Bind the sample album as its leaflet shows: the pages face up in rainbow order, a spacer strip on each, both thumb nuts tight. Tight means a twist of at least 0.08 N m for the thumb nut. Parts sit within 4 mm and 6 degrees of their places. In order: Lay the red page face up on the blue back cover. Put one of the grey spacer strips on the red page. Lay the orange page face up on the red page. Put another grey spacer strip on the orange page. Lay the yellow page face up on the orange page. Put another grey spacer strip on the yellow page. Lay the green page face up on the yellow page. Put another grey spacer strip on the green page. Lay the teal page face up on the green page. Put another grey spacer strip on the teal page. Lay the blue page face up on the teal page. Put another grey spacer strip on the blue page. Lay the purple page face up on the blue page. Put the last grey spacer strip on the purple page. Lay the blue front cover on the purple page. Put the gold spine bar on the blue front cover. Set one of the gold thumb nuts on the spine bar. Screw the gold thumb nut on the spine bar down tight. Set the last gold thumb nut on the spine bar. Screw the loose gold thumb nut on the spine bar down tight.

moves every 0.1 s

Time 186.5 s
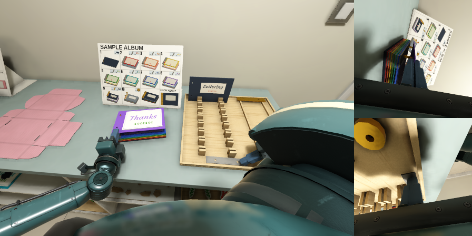C544 R556615317443582504493500400000e617525261 L439604346487509599498400509001e392570246 E464544

R524503500499497499500 L501502500
R524503500499497499500e499495501 L502501501
R521503501500497499500e499494503 L501501502
R518503502500496499500 L500501501
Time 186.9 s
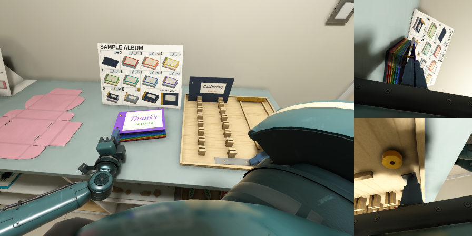C544 R565615317443582501498500400000e617524259 L439604346487509599498400509001e393571246 E464544

R516503504500495499500 L500502501
R514503505500495499500 L500502501
R512503505500496499500 L500503500
R511503505500496499500
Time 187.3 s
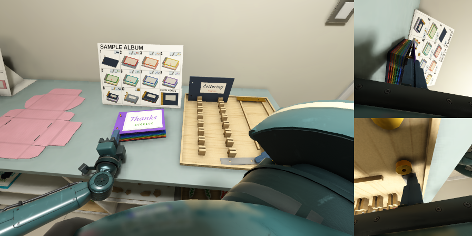C544 R571614318443582497504500400000e617525261 L439605346487509599498400509001e393571246 E464544

hold
hold
R503498502501500497500
R503493503501500494514
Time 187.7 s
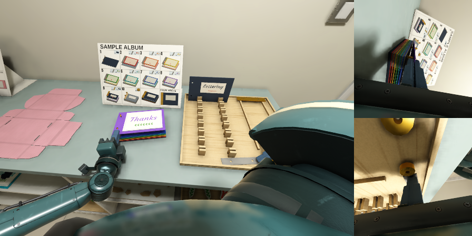C544 R572614319444583496507500400000e617525261 L438605346487509599498400509001e393571245 E464544

R499492501501500490509
R497495500501500485516
R496498501501500483500
R496499501501500483513e496479518
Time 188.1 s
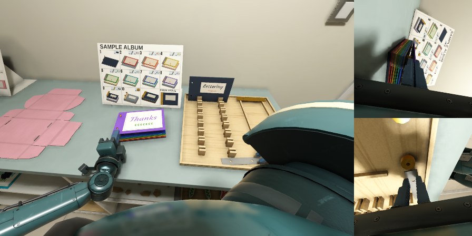C544 R572612319458591497507500400014e615516265 L438605346487509599498400509001e393571245 E464544

R496499500501500483500
R497498501501500483507
R497498501501500483500
R497497501501501484503
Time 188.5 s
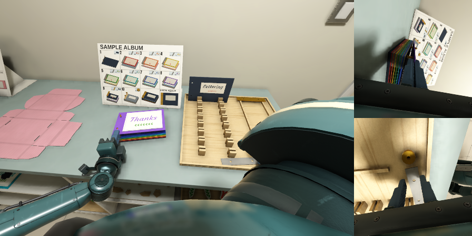C544 R570611319485599498507499400030e613509274 L438606346487509599498400509001e393571245 E464544

R498498501501501487500
R499499500501500490500
R500499500501500495500
hold
